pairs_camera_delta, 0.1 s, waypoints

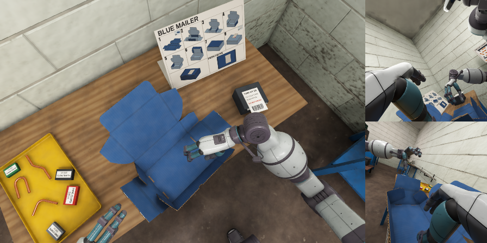R 65 140 865, -35 48 80, -93 -6 -37, 57, tips 21 20 153, 30 96 155, 6 98 154. L -205 313 680, 53 -46 72, -32 67 66, 119, tips 21 14 152, 30 -129 154, 6 -130 155. Base. Camera 978, 0 -33 -94

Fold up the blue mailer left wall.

R: position x=+5 y=+8 z=-8 rotation rx=-6.6 ry=+2.5 rz=+9.6 grip=-3 thumb thumb_x=+0 thumb_y=+3 thumb_z=+0 index index_x=+0 index_y=-3 index_z=+0 middle middle_x=+0 middle_y=-1 middle_z=+0 | L: position x=+1 y=+0 z=+0 rotation rx=+0.0 ry=+0.3 rz=+0.2 grip=-1 thumb thumb_x=+0 thumb_y=-1 thumb_z=+1 index index_x=+0 index_y=+0 index_z=+0 middle middle_x=+0 middle_y=+0 middle_z=+0 | base forward=+0 left=+0 turn_left=+0.0
